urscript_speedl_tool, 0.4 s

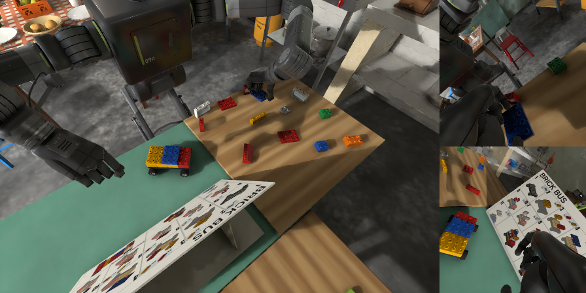R -267 430 214, 0 100 0, 94 0 -33, 35, tips 15 12 112, 15 81 113, 6 43 74, -10 40 66, -22 39 60. L 147 535 582, 0 100 0, 61 0 -79, 32, tips 16 -15 109, 16 -79 110, 6 -44 66, -10 -41 59, -21 -41 54. Base. Camera 592, 0 84 55, 100 1 0

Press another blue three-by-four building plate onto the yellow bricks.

speedl(in_tool([-0.001, 0.000, 0.001, 0.00, 0.00, 0.00]), a=5) # right
rq_move(161) # right
set_thumb([0.000, 0.000, 0.000]) # right
set_index([0.000, 0.000, 0.000]) # right
set_middle([0.000, 0.000, 0.000]) # right
set_ring([0.000, 0.000, 0.000]) # right
set_little([0.000, 0.000, 0.000]) # right
speedl(in_tool([-0.245, -0.009, -0.051, 0.00, -0.02, -1.36]), a=5) # left
rq_move(211) # left
set_thumb([-0.001, -0.005, 0.000]) # left
set_index([0.000, 0.003, -0.003]) # left
set_middle([0.000, 0.000, -0.007]) # left
set_ring([-0.003, -0.004, -0.007]) # left
set_little([0.000, -0.002, -0.004]) # left
set_base([0.000, 0.000, 0.000])
